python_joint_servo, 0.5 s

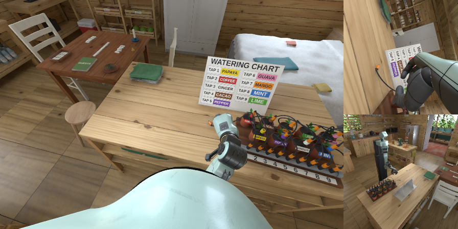R joints 29 -3 144 23 -81 -57, 519 -150 943, 49 -42 -76, 84 47 27, 12, tips 22 34 129, 24 79 131, 8 53 89, -13 49 79. Torso joints 550. Base. Camera 102 18 1522, 59 15 -79, 25 -97 0
arm.servo_j([0.503, -0.052, 2.512, 0.401, -1.409, -0.990])
arm.gripper.move(0.012)
arm.move_thumb(0.022, 0.034, 0.129)
arm.move_index(0.024, 0.079, 0.131)
arm.move_middle(0.008, 0.053, 0.089)
arm.move_ring(-0.013, 0.049, 0.079)
torso.move(0.550)
base.move(0.000, 0.000, 0.000)

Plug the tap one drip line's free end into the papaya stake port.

arm.servo_j([0.337, 0.029, 2.480, 0.179, -1.499, -0.537])
arm.gripper.move(0.013)
arm.move_index(0.023, 0.079, 0.131)
